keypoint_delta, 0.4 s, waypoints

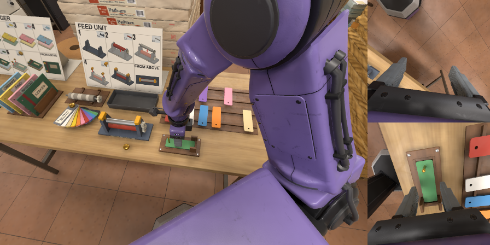R -18 552 302, -1 100 0, 11 0 99, 49. L -516 364 26, 0 100 0, -89 0 -45, 94. Base. Head -27 56. Camera 617, 0 83 56, 100 0 0

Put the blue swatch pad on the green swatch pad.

R537484551536500503467501492 L500500500 B500500500
